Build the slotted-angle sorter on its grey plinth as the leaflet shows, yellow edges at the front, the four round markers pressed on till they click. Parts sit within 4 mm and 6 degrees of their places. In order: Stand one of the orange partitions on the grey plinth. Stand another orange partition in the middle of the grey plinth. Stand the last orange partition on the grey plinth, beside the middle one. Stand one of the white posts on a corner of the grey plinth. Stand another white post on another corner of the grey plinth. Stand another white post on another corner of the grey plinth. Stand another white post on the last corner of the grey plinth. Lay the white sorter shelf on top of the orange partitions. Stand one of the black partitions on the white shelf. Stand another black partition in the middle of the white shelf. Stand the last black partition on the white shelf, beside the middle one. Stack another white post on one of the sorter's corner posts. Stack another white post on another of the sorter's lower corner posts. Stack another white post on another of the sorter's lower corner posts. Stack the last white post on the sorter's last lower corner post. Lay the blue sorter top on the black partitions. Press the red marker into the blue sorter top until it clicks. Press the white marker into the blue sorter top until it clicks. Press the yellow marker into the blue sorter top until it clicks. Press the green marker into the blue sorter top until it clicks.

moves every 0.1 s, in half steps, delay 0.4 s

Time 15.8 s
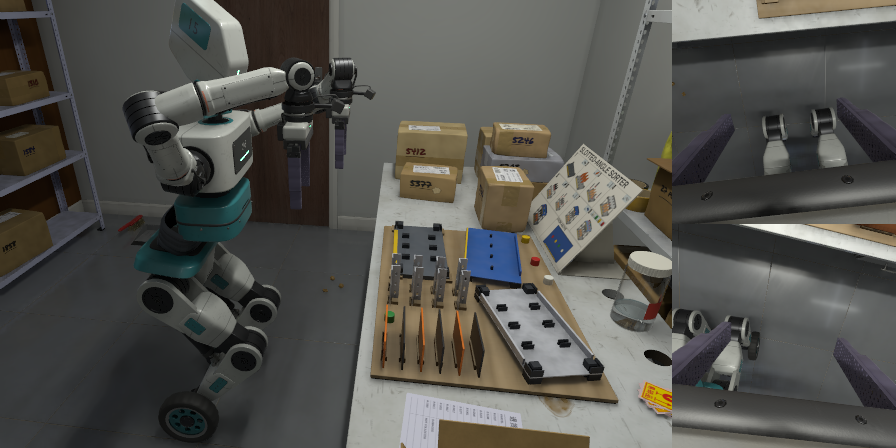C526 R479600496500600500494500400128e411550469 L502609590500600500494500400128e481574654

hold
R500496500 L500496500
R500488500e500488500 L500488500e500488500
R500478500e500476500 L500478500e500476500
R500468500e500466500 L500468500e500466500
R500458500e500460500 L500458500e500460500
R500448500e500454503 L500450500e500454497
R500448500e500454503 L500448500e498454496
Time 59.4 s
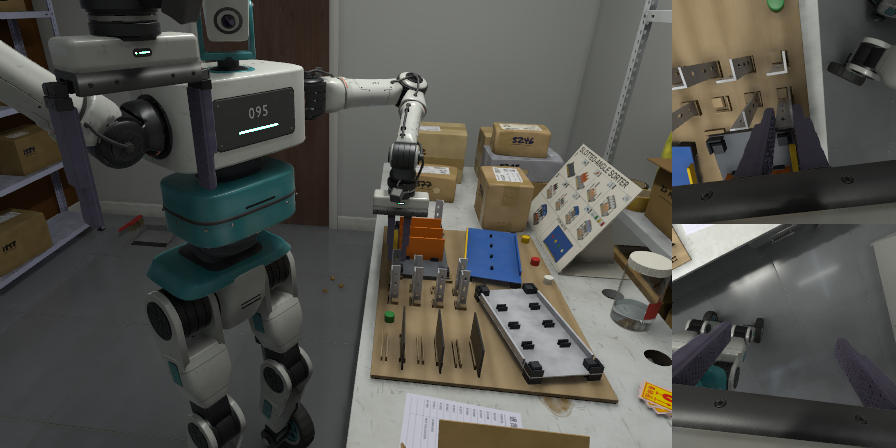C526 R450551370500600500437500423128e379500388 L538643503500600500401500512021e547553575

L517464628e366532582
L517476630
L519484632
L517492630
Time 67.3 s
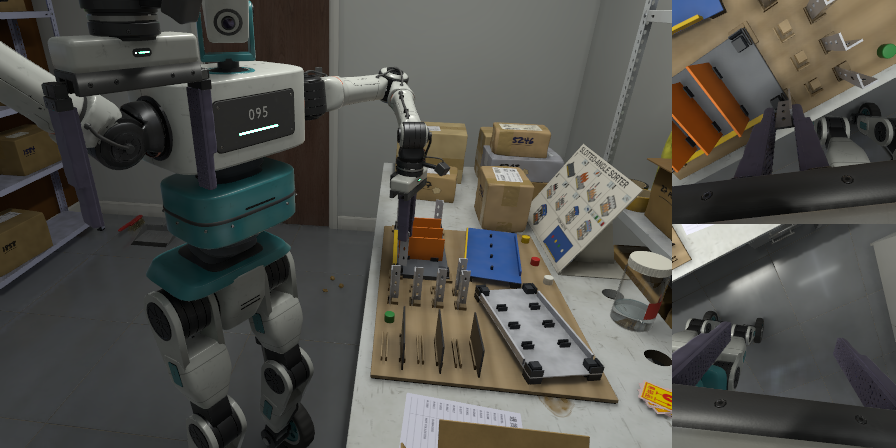C526 R450551370500600500437500423128e379501388 L544636516500600499458500409021e536552589

L499502502
hold
hold
L500510500
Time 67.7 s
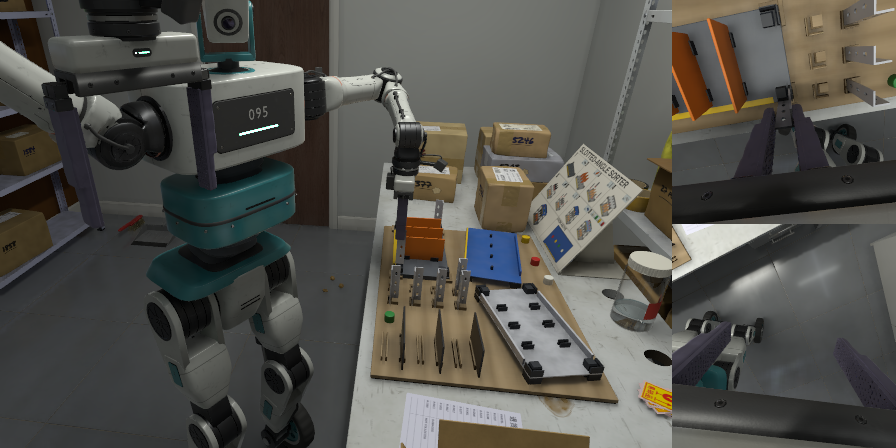C526 R450551370500600500437500423128e379501388 L542637520500600500486500401021e533553592

L500520500501502498500
L500522500
L500518500
L500518500
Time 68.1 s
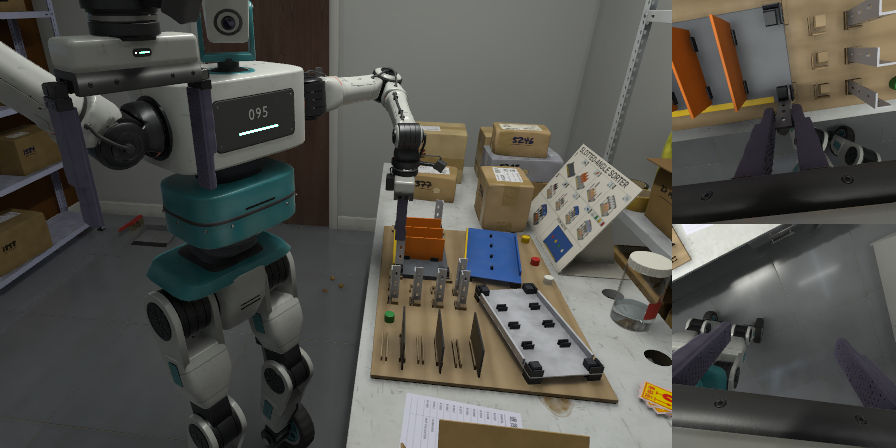C526 R450551370500600500437500423128e379501388 L542638520500600500487500401021e533553592

L500518500500500500515
L500510500
hold
hold
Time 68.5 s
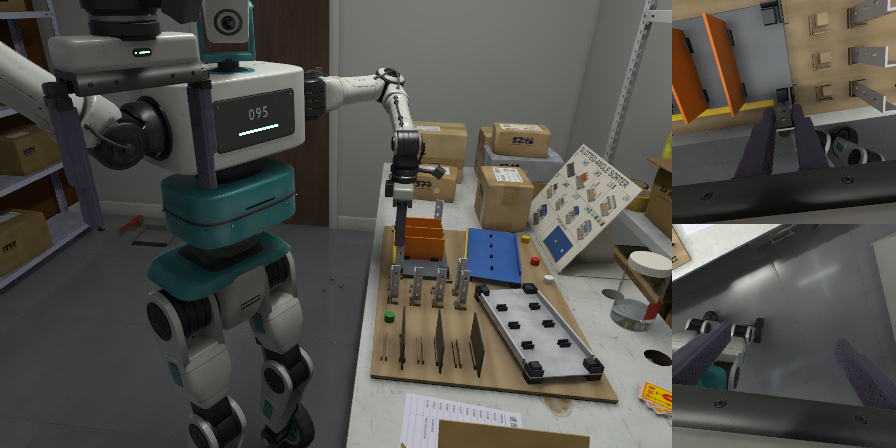C526 R450551370500600500437500423128e379501388 L542643520500600500486501401021e534553591

hold
hold
L500480500
L501460498
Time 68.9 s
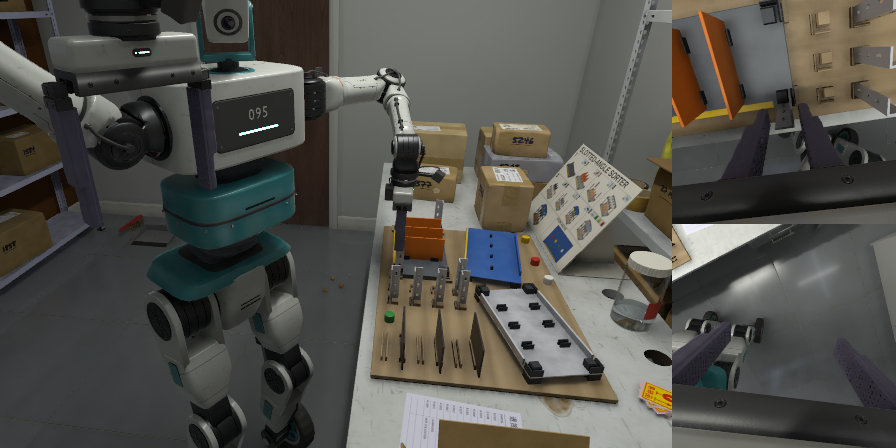C526 R450551370500600500437500423128e379501388 L542644520500600500486500401036e535553590

L512452492500500500505
L530456483
L559468463500498500500
L584484447
L600498437500500500505
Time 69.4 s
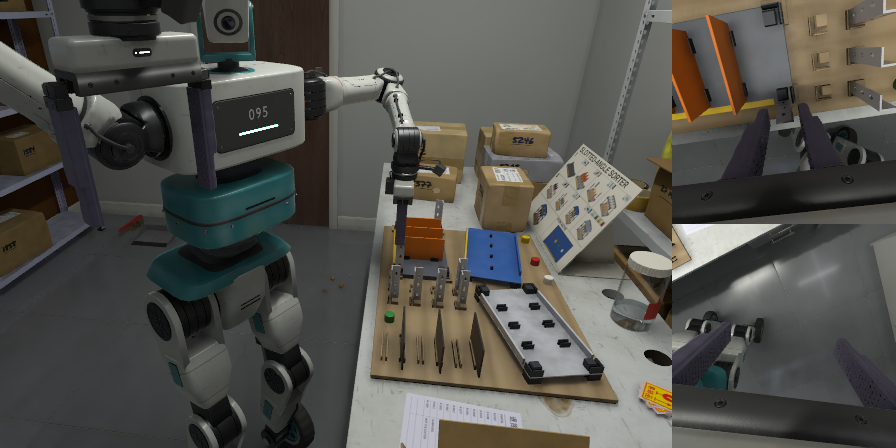C526 R450551370500600500437500423128e379501388 L542639519500600500487500401036e534553592

L603508437500500500497e555492423
L595514443e545490429
L580518452498500499500
L556522466498500499507
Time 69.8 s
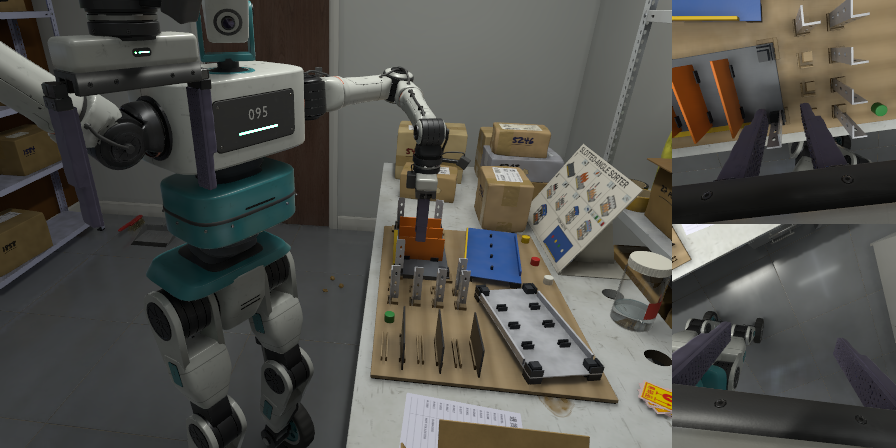C526 R450551370500600500437500423128e379501388 L556633511500600501487501401041e540551585

L534522481
L515514494
hold
hold
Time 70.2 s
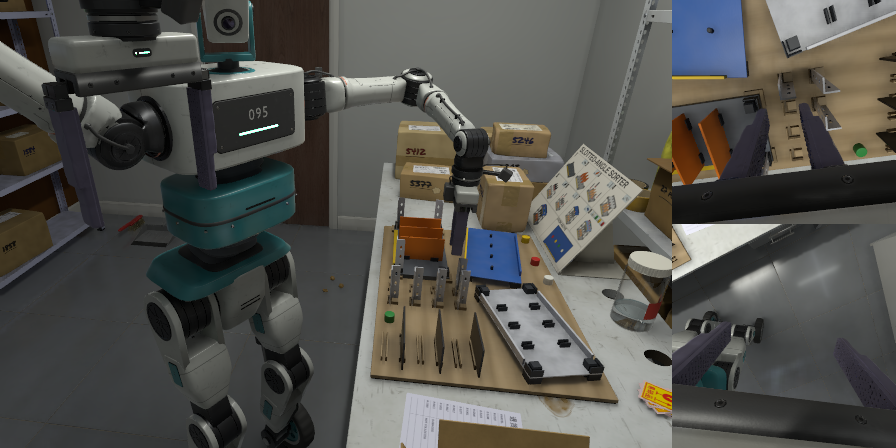C526 R450551370500600500437500423128e379501388 L575636499499600500487500401038e551550569

hold
hold
hold
L500520500
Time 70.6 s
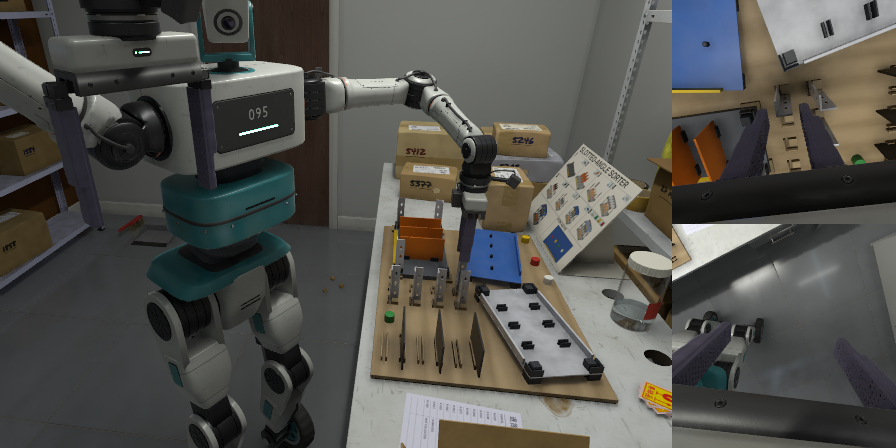C526 R450551370500600500437500423128e379501388 L578639497500600500487500401038e553551565

L500538500498498499500
L500544500
L501536498500500500462
L500522500
hold
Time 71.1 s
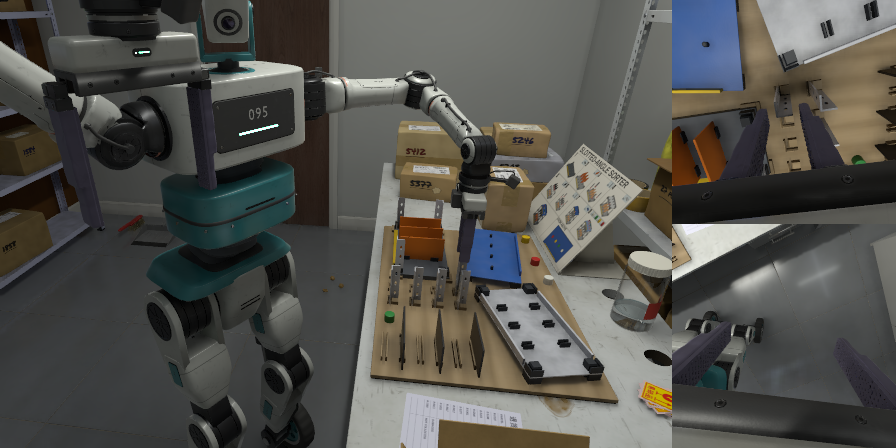C526 R450551370500600500437500423128e379501388 L578640497500600500487500401038e553551565

L500500500
hold
hold
L500484500500502500500
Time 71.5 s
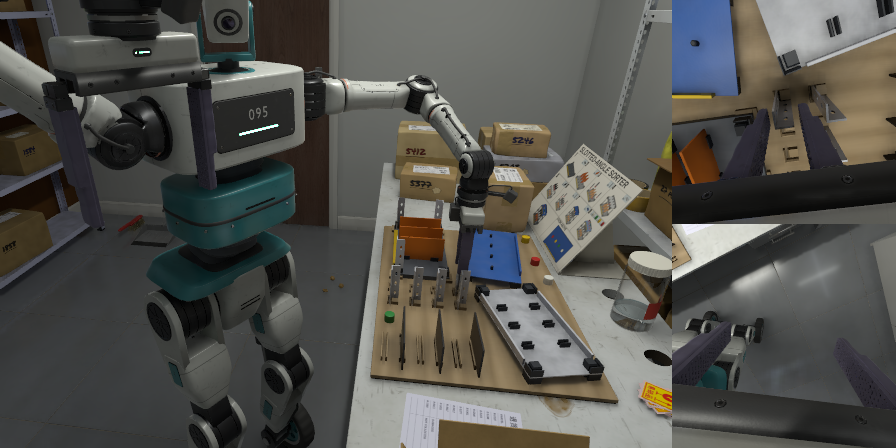C526 R450551370500600500437500423128e379501388 L578648497500600500488500401025e553554563

L500466500500506500500
L499460504498522499500
L497464510500542500500
L497470513500562500500e495486516
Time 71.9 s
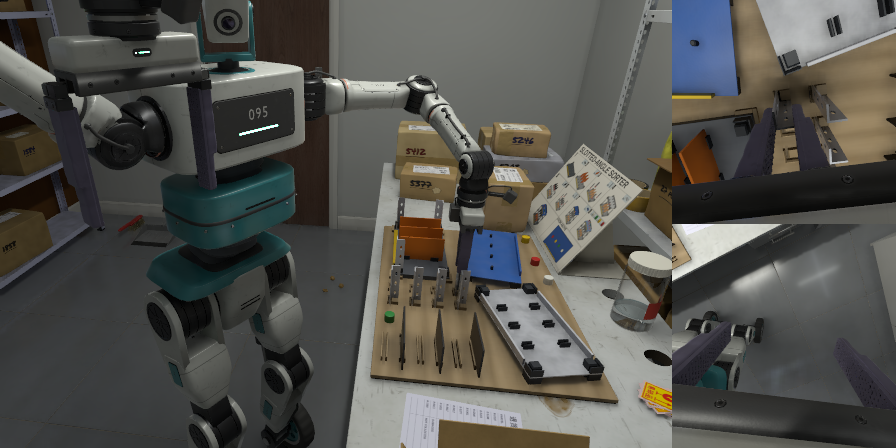C526 R450551370500600500437500423128e379501388 L578648497500600500488500401021e553554563

L496474515500578500500e492488516
L495482516500584500500e490494515
L495488519501586498500e489496517
L495492519501586498500e490498518
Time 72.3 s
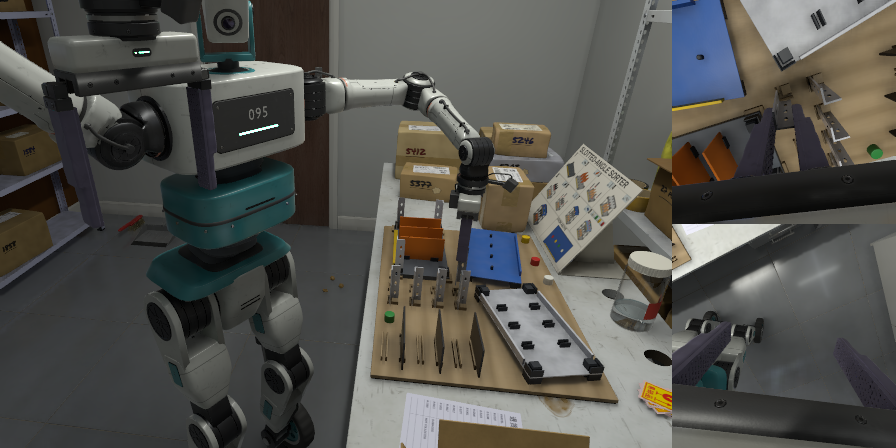C526 R450551370500600500437500423128e379501388 L578640498500600499471499404021e552552566

L495494519502586501500e491496514
L496496517502586501500
L496498517500586500500
L495500516500586500500
